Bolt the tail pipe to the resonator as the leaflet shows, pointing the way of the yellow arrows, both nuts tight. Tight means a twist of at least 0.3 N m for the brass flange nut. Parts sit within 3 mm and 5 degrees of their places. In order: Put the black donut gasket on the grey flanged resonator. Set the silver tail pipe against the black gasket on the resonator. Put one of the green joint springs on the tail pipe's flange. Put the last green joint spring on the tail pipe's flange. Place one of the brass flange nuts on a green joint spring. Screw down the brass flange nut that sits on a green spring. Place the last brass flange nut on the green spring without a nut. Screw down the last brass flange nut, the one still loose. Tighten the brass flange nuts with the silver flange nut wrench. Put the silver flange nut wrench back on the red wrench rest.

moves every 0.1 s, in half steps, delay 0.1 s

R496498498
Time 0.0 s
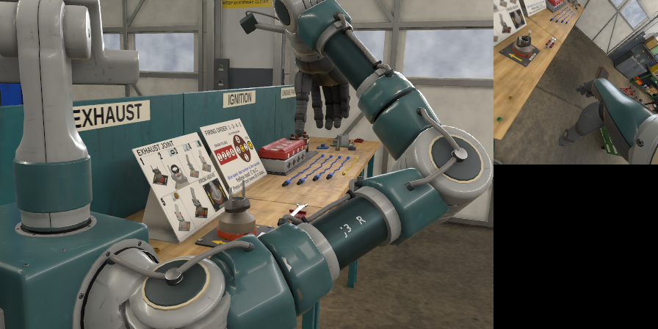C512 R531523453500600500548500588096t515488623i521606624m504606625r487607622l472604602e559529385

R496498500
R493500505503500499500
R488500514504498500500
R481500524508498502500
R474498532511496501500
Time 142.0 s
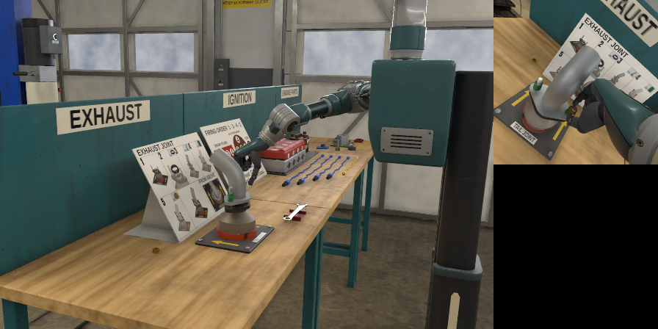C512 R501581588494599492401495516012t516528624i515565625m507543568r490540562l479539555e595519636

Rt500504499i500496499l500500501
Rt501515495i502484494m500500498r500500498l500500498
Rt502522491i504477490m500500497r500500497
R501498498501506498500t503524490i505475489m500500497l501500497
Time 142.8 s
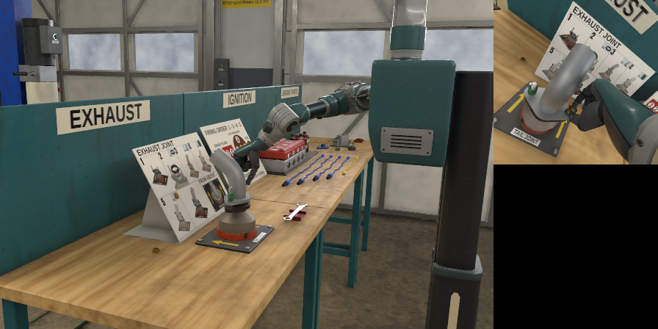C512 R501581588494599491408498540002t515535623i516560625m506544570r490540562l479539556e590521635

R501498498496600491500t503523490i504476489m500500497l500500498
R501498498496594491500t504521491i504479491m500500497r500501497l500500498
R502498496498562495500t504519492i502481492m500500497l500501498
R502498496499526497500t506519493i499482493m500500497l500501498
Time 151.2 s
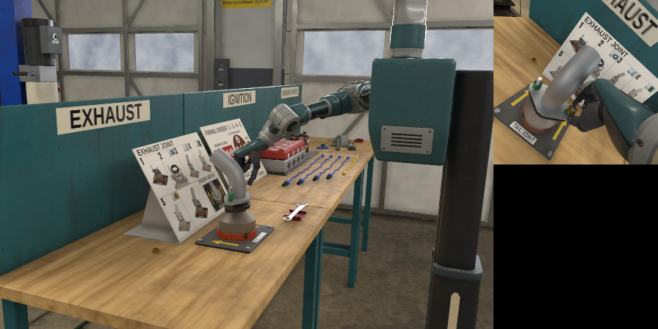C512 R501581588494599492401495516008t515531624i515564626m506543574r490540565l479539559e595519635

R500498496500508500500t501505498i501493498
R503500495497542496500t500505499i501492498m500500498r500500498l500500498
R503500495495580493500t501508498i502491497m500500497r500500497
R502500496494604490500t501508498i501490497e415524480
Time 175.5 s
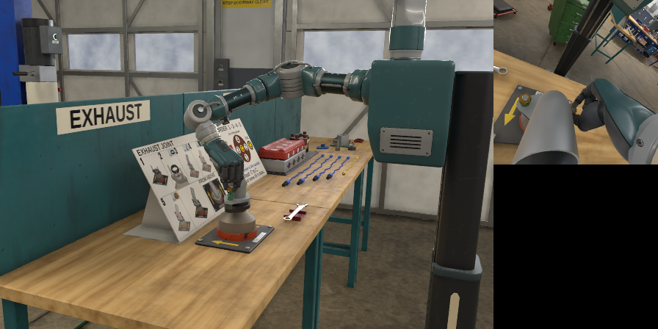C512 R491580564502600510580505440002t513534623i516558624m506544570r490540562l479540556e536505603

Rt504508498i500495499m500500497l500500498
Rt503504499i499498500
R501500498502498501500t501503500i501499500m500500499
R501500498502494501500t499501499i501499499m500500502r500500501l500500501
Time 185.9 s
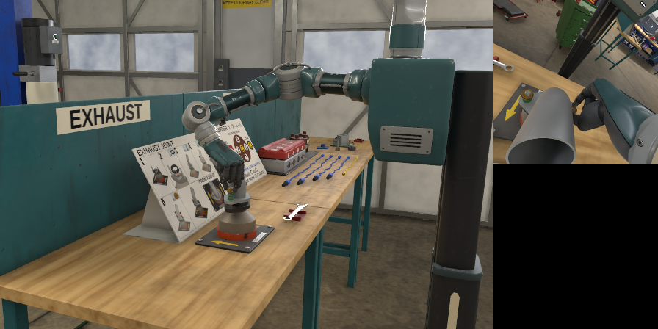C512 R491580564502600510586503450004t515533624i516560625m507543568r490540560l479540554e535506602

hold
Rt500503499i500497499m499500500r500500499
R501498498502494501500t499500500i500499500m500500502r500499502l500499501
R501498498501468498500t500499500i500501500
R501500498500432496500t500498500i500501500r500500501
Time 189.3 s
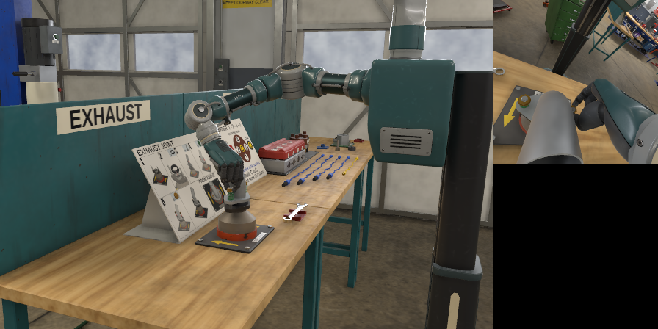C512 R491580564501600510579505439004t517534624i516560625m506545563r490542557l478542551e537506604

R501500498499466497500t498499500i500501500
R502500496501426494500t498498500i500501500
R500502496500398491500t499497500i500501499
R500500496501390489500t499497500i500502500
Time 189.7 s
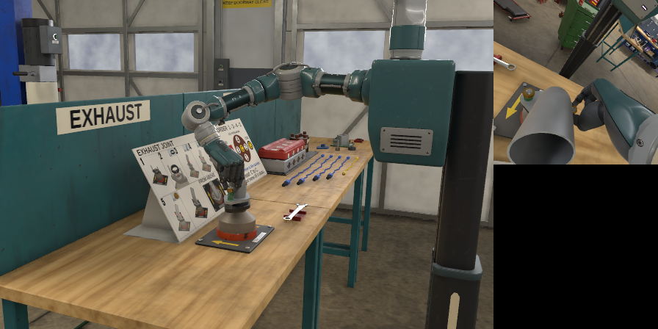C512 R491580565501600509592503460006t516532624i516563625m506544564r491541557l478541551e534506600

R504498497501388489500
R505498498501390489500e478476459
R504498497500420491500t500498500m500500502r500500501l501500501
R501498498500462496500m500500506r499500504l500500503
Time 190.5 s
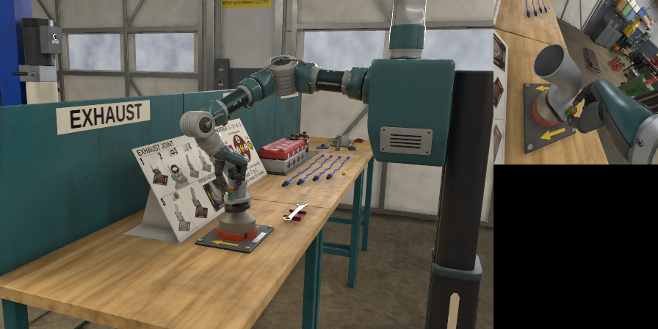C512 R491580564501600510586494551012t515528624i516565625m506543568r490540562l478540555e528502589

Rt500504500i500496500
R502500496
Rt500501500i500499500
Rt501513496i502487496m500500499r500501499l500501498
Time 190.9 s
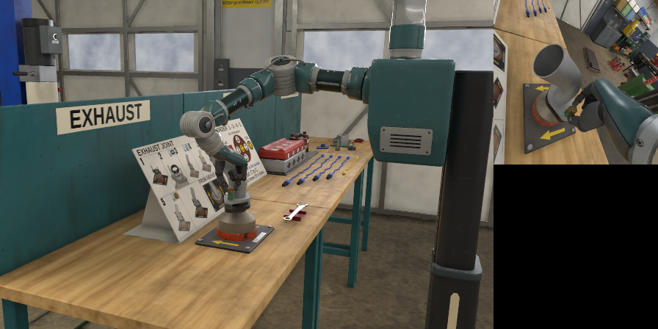C512 R491581564501600510586494551007t515531624i515563625m506543574r490540566l479539560e528502589

Rt503526490i505475489m500500497r500500497l501500497
R501500498501512503500t504533485i506468484
R501498498500546504500t503530486i506470485m500500497r500500497l501500497
R501498498501578507500t503529487m500500497r500500497
R501498498500594509500t504527488i505472487m500500497l500500497
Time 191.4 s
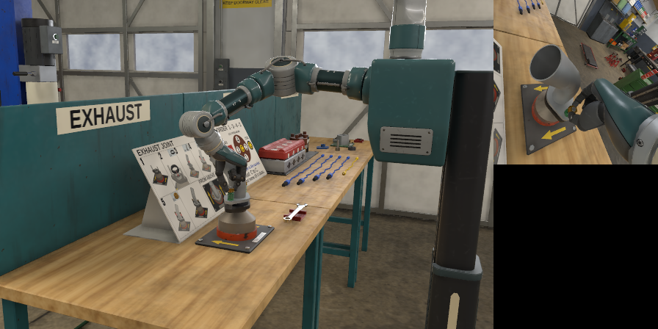C512 R491581564501600510592495540002t515535623i516560625m507544571r490540563l479539557e528503590

R502498496502596510500t505525490i504475489m500500497r500500497l500500498
R502498496502598510500t506521492i503478491m500500497l500500498
R502498496500586509500t507518494i502482493m500500497r500501497l500501498
R500498496499552506500t507515495i501485495m500500497l500501498
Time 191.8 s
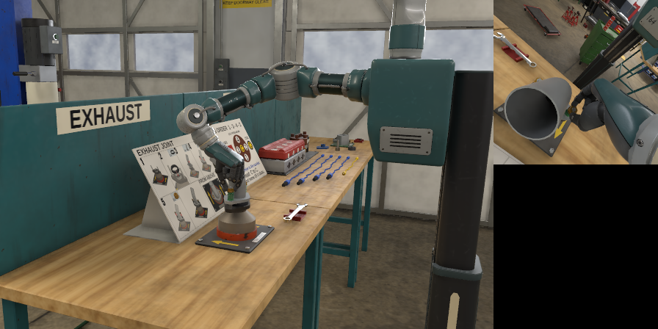C512 R491580565501599510597501474002t512535623i517560625m507544567r490540560l479539554e532506597

Rt506514496i502488496m500500497r500501498
Rt505512496i500490496m500501498r500501498l500501499
Rt504510497i501491497l500501499
Rt502509497i501492497m500501499
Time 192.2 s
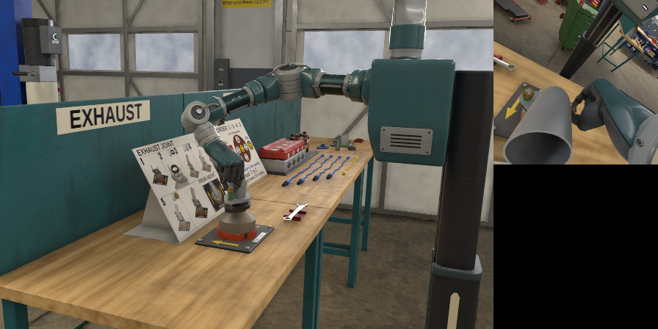C512 R491580564501600510588503453004t516533624i516560625m507544564r490541557l479540552e535506601

Rt500504499i501496499
R501500498500496500500t499500500i500499500m500499500r500500501l500499501
R501500498501470498500t499499500i500501500m500499501
R501500498501436494500t500498500i500501500
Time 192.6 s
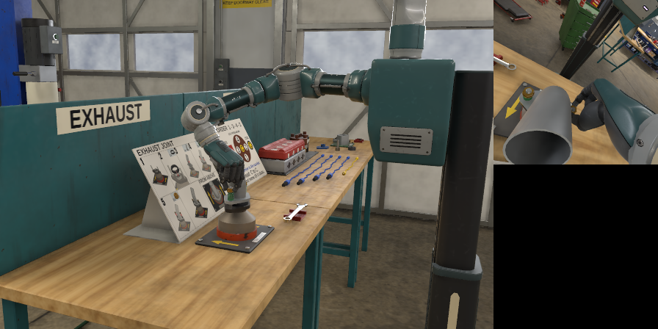C512 R491580564501600509589503454006t516533624i516561625m507545563r490541556l478541551e535506601

R499500497500412491500t500497500i500501500
R499500497500404491500t500497500i500502500e470488450
R501498498500404491500
R503498499500406491500
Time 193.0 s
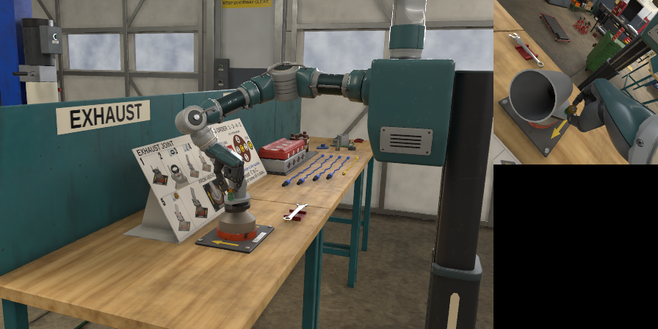C512 R491581564501600509600499497009t516530624i515565625m507544564r490541557l478540552e530505593

R504498497499432493500
R504498497502468496500t500498500m500499504r500500502l501500502
Rm500500506r500500504l500500503
R501500498500500500500i500501500m500499507r500499503l500499503
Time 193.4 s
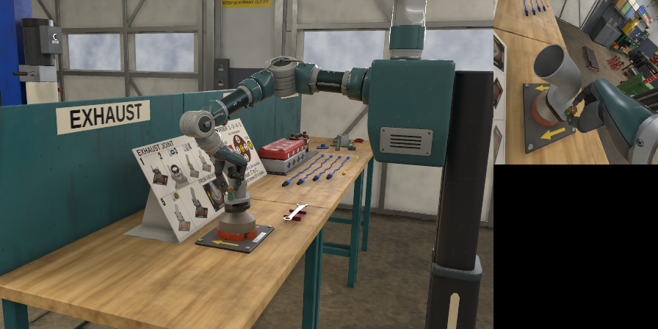C512 R491580564501600510586494551011t516529624i516565625m507544564r490541558l478540552e528502590

R502500496500500500500t499500500m500500503r500498504l501498503
R502500496t500504500i500497500m499500505r500499506l501499505
hold
Rt500504500i500496500
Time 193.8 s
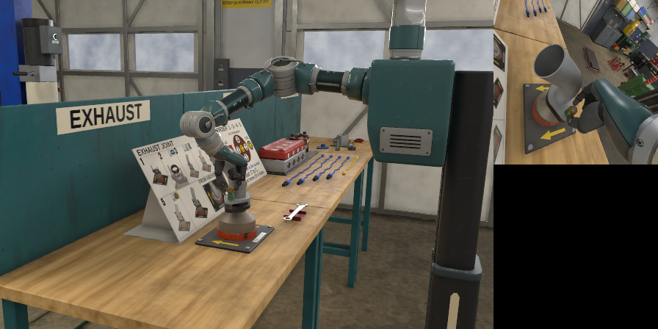C512 R491580564501600510586494551012t515528624i516566625m507543571r491539563l479538557e528502590

Rt500501500i500499500
Rt501513496i502486496m500501499r500501498l500501499
Rt502526490i504474489m500500497r500500497l500500497
R502500496499512502500t504533485i506468484l501500497
R501500498500546504500t503529487i504470485m500500497r500500497l501500497
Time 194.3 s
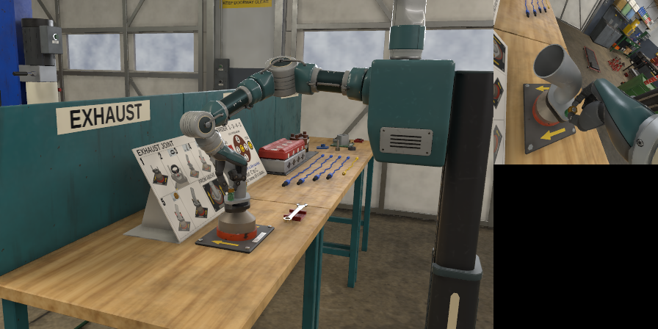C512 R491580564501600510586494551003t516534623i517561625m506544573r490541565l479539559e528503590

R501500498501580507500i502471486m500500497r500500497l501501497
R502500496502598510500t506526489i503474488m500500497
R503500495502600510500t507522491i503477490m500500497r499500497l500500498
R501500494501600512500t507519493i503481492m500500497r499500497l500500498e529508547
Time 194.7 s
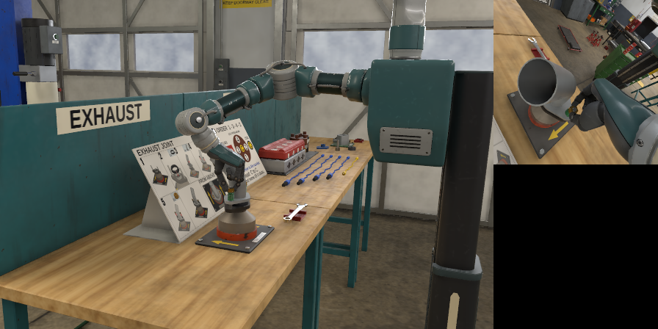C512 R491581565501599510600498507002t513535623i517560625m506543569r491540561l479540555e530505593

R500498496500590509500t506515495i501484494m500500497l500500498
R500498496499554506500t505513496i500487495m500500497r500501497l500501498
R499500497499520502500t504512496i499488496m500500497
Rt503512496i500490496m500501498l500501499
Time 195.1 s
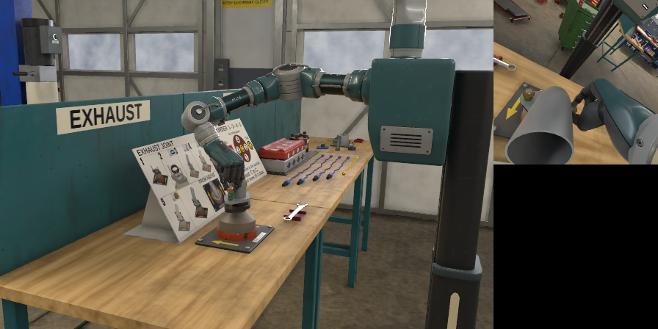C512 R491580565501600510587504451003t515534624i517560625m506543565r490540558l479540553e535506602

Rr500501499l500501499
Rt501514495i502487495m500501499
Rt501518494i503482494r500502499
Rt502524490i505476490
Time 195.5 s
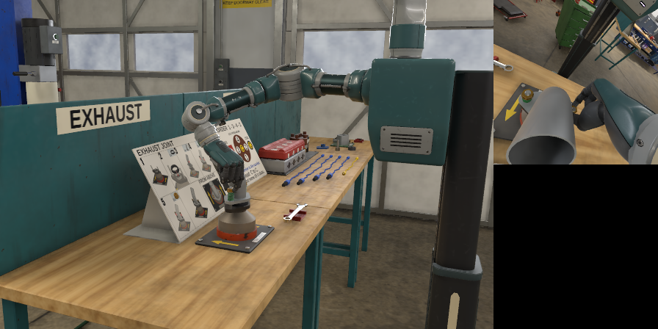C512 R491581564502600509586503449004t518534624i516561624m506544563r490541557l478541551e535507602

Rt502526489i505474489
Rt501517494i503483494
R501498498502496501500t500504499i501496499r500499500
R501498498502484501500t500499500i500501500
R501500498500450496500t500498500i500502500
R501500498499418493500t500498500i500502500
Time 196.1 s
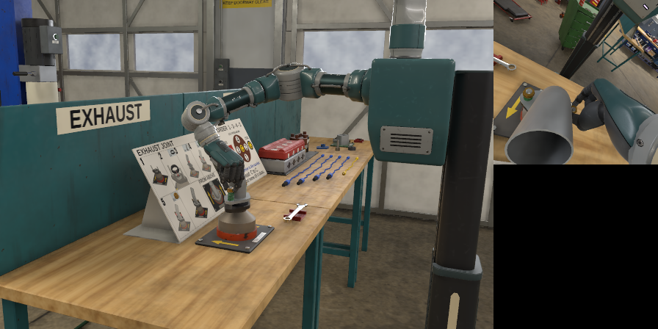C512 R491580564501600510590504456006t518533624i516562625m506545563r490542556l478542551e535506602

R502500496500402491500t500498500
R502498496500400491500t500498500e474486455
R504498497501402489500t500499500i500499499
R503498499500414491500
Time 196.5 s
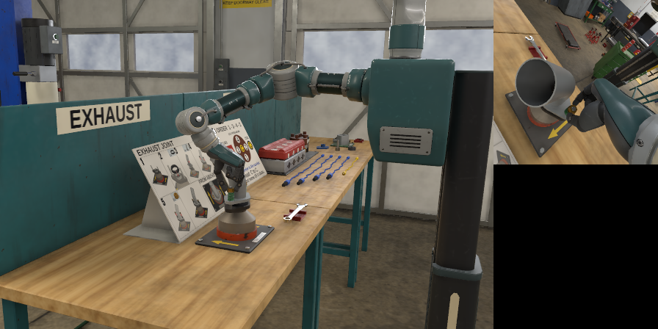C512 R491581564501600509598497521009t518531624i516564625m506545563r490542556l478542551e529505593

R501498498501448494500t500498500m500500502r500499502l500499501
R501500498501480498500t499498500i500501500m500499507r500499504l501497503
Rt498497500i500502501m500499505l500498505
Rm500498505r500499506l500499503
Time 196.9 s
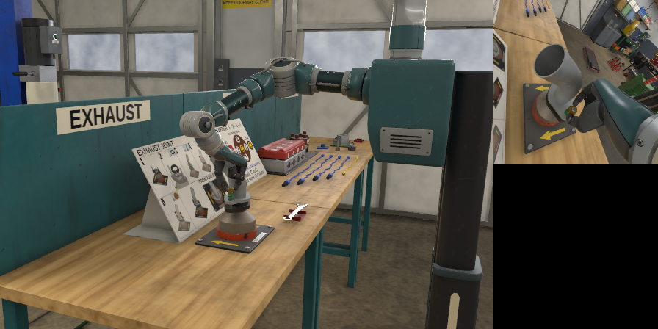C512 R491581564501600510586494551010t517529624i516565624m506544566r490541559l479540553e528503590

Rt498500501i499502501m500500507r500499507l500500506
Rt499504500i500496500
R502500496
Rt500504500i500494500
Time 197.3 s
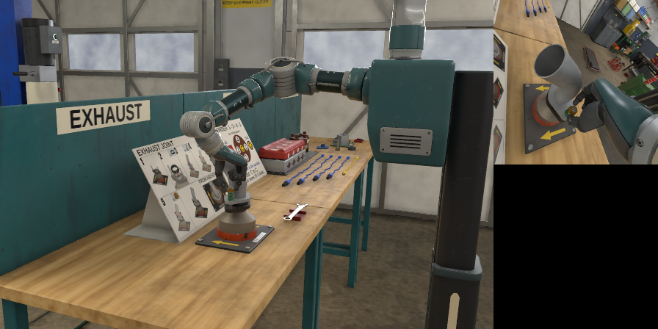C512 R491581564501600510586494551010t515530624i515565626m506543574r491540566l478539559e528503590

Rt501507498i501494498m500501500r500501499
Rt502520493i503481493m500500497r500500498l500500498
Rt504531486i506471485r500500497l501500497
R502500496501526503500t503529487i505472486m500500497r500500497
R502500496501562507500i506472487m500500497r500500497l501501497
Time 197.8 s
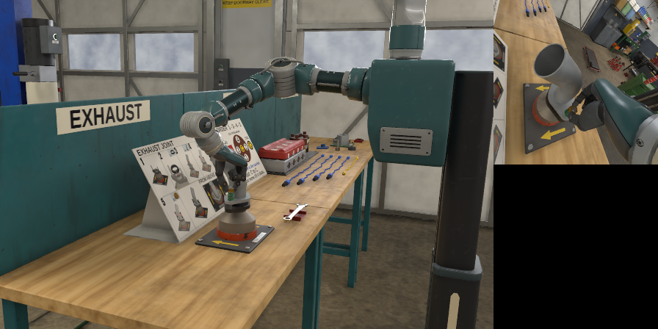C512 R491581564501600510586494550002t516535623i516561624m506544572r491540564l479539558e528503590

R501498498500588509500m500500497r500500497
R501498498500596509500t504526489i505474488m500500497r500500497l500500498e515510528
R502500496500596509500t504524490i505476489m500500497r500500497l500500498
R502498496502594510500t504521492i504479492m500500497l500500498
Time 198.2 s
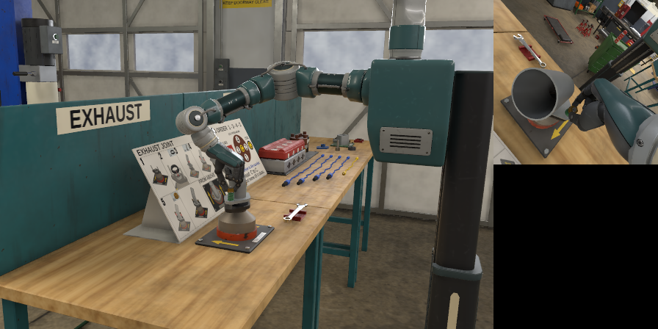C512 R491581565501600510600500492003t514535623i516560624m506544569r491540560l479540555e530506594

R500498496501568507500t504519493i504481493m500500497r499501497l500501498
R500498496501534503500t503518493i503482493m500500497l500501498
Rt504517494i501484494m500500497
Rt503515495i500485495m500501498r500501499l500501498
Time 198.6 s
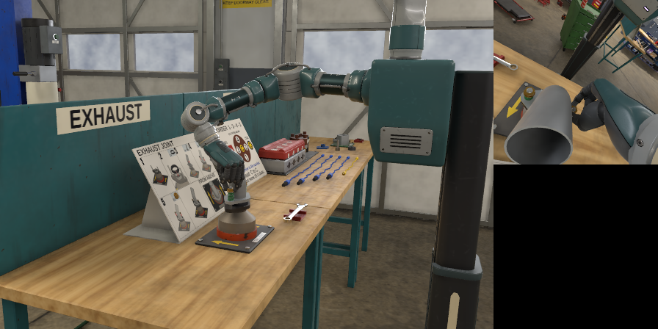C512 R491581565502599510589503454003t514534623i517560625m507544565r490541557l479541552e534506601

R499500497499498502500t503515495i502486495m500501498
Rt502515495i502487495r500501499
Rt502514496i502487496r500501499
Rt502515495i502486495
Rt503517494i503483494r500502499
Ri502484494
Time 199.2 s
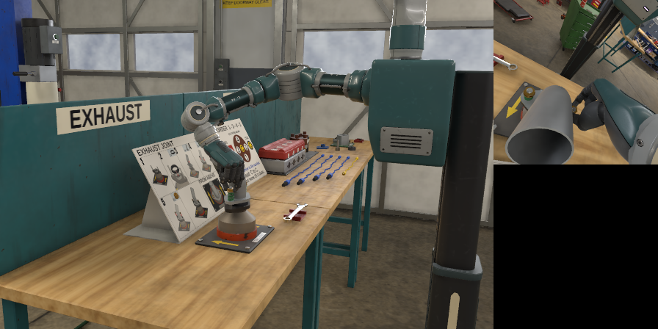C512 R491581565501600510589503454004t515534624i516561625m507545562r490542556l478542551e534506601

Rt502515495i502485495
Rt501507498i501493498r500499500
R502500496500496500500t499500500i501500500
R502500496501472498500t499499500i500501500
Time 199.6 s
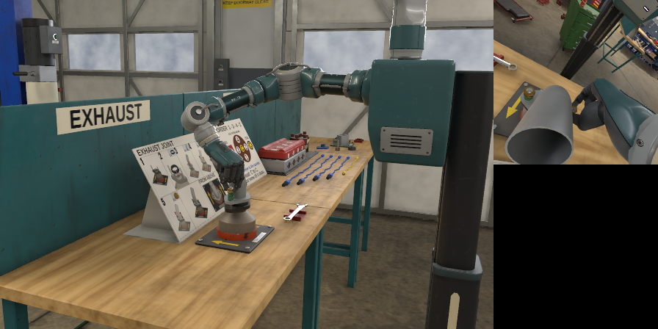C512 R491581564501600510589503454004t516534624i516561625m507545562r490543556l478542551e534506601

R502500496500438496500t500498500i500502500
R500500496499414493500t500498500i500502500
R501498498500406491500t500498500i500502500
R501498498501406489500
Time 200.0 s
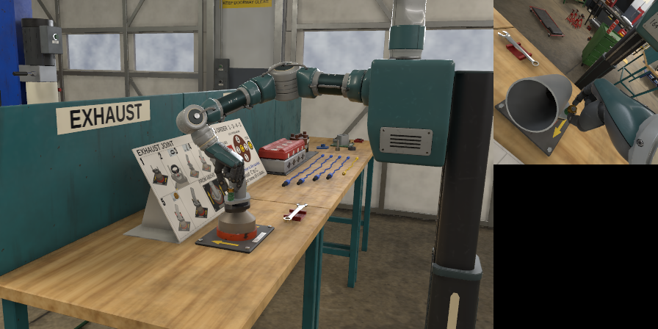C512 R491581564501600509599501488008t516531624i516564625m507545562r490542556l478542551e531506596

R503498499501406489500
R502498496501428494500t500498500m500499503r500499502l500499501
R502498496501464498500t500497500m500498507r500499504l500499503
Ri499501500m500499509l501497504
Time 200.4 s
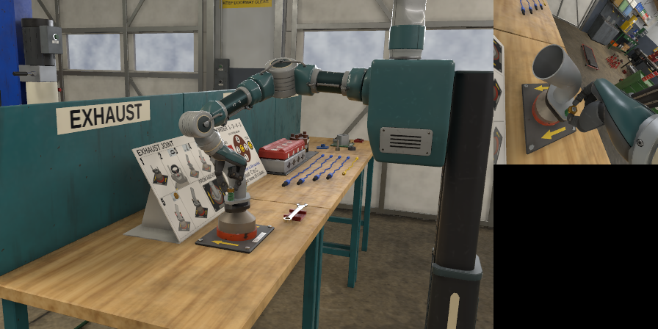C512 R491580564501600510586495550010t515530624i516565625m507544564r490542557l478541551e528503590

R501500498m500498505r500499507l501499506
Rm500500505l500500504
Rm500500502l500500503
Rm500501503r500500503l500500503
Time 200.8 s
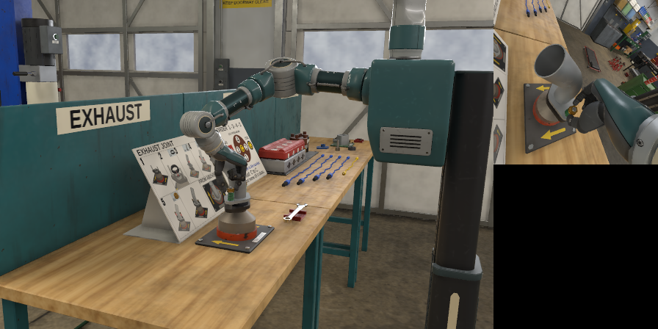C512 R491581564501600510586494551012t515528624i515566625m507542572r490540564l478540557e528503590

Rt499504500i500496500
R501500498
Rt500504500i501496500
Rt500501500i500499500
Rt501511497i502488497m500500499r500500498l500500499
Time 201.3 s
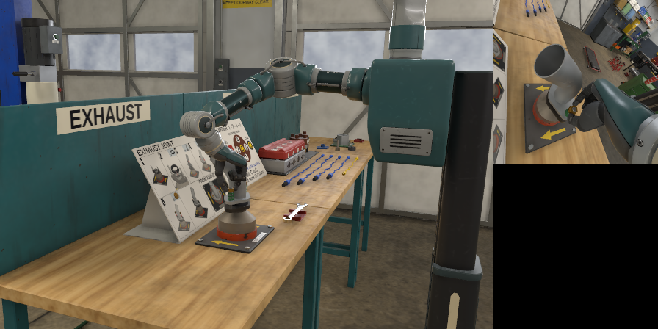C512 R491581564501600510586494551007t515531624i515563625m507543574r490540566l479539560e528503590

Rt503524491i504476490m500500497r500500497l500500497
Rt504532485i506468484l501500497
Rt503528487i505471485m500500497r500500497
R502500496501524503500t503527488i505472487m500500497r500500497l501501498
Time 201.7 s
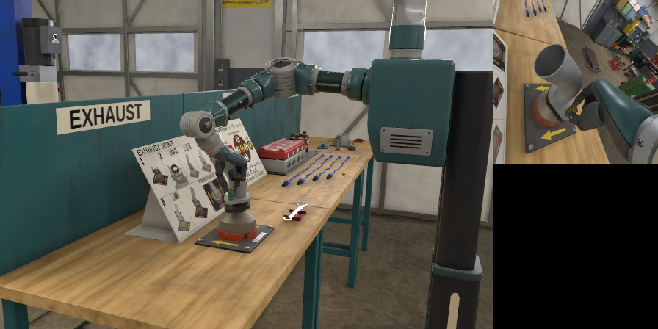C512 R491581564501600510586494551002t515535623i516560625m507543571r491540563l479539557e528503590

R502500496502564505500t503525490i505474488m500500497l501500498
R501500498500592509500t503522491i503476489m500500497r500500497l500500498e509516521
R502500496499602511500t503520493i503479492m500500497l500500498
R502500496501602512500t503517494i503482493m500500497r499500497l500500498
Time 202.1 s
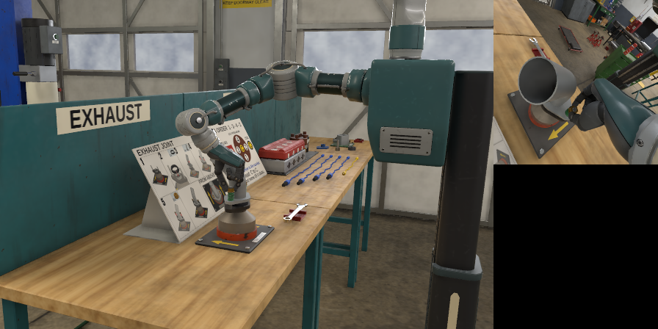C512 R491581565501599510599497516002t514535623i516560625m507543568r491540561l479540555e529505592

R502500496502602510500t504515495i502484494m500500497l500501498
R500500496501576507500t503513495i502486495m500500497r500501498l500501498
R500500496500538504500t503512496i502487496m500501498
R500500496499510502500i501488496r500501499l500501499
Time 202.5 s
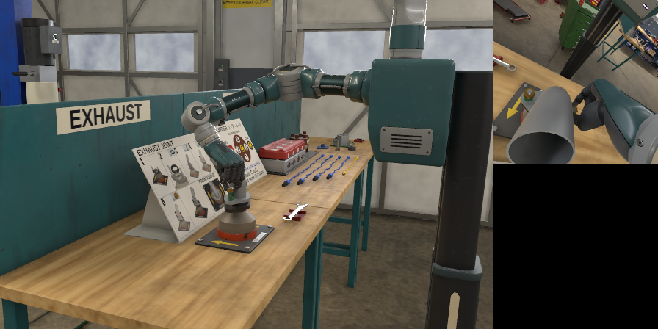C512 R491581565501599510588504452003t515534624i516560625m507544564r490540558l479541552e535507602

Rt503515495i502485495m500501499r499501499l500501499
R499500497t502517494i503484494
R501500498500500500500t501518494i503483494r500501499
Rr500502499
hold
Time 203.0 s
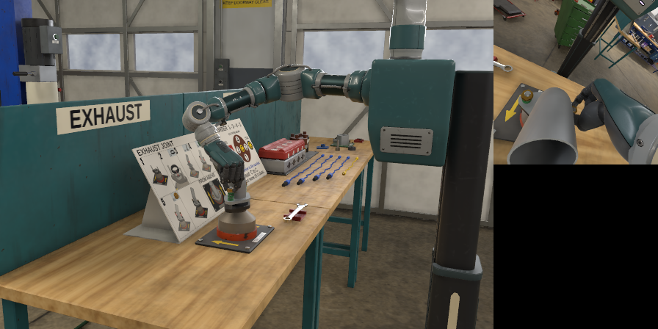C512 R491581564502600510585504448004t516534624i516560625m507545563r490542556l478542551e535507603

hold
R500498496502496501500t501515495i502486495
R498498495502488501500t501506499i501495499
R498498495499458497500t500499500i500501500r500499500
R497500496498424495500t500499500i500501500
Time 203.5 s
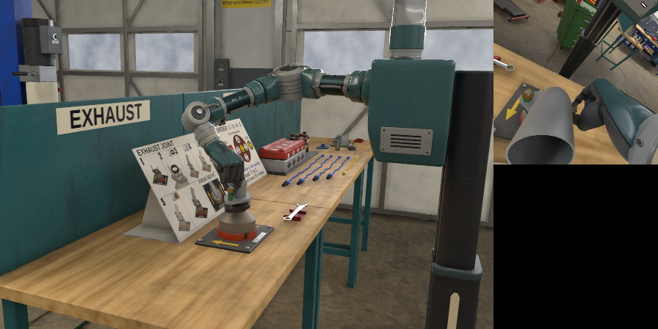C512 R491581564501599510587504451004t516533624i516560625m507545563r490543556l478542551e535507602

R500500496500402491500t499498500i500501500
R502500496501398489500t499497500i500501500
R503500499501398489500i500500499
R502500501500406491500
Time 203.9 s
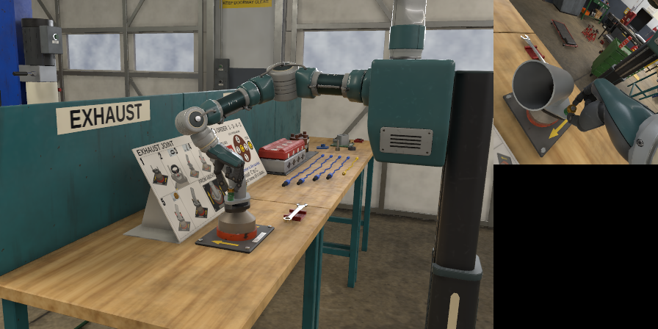C512 R491581564501600510600498508009t516531624i516565626m507545563r490542556l478542551e529506593

R503498499501438494500
hold
R502498496501496498500
Rt500499500m500500501r500500501l500500501
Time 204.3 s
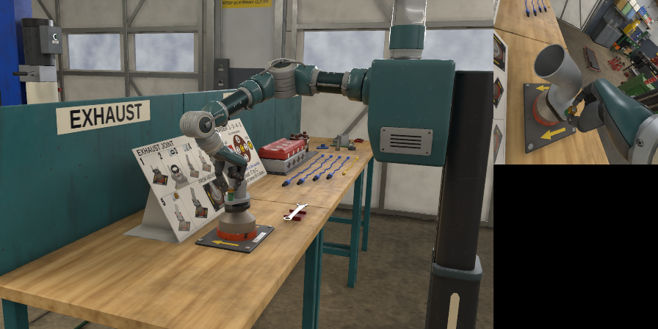C512 R491581564501600510586494551010t516530624i516564625m507545563r490542556l478542551e528504590

R502500496
Rt499503500i500498501m499499512r500498510l501497509
R502500496t499504500m499499511
hold
Rt500503499i500496499l500500502
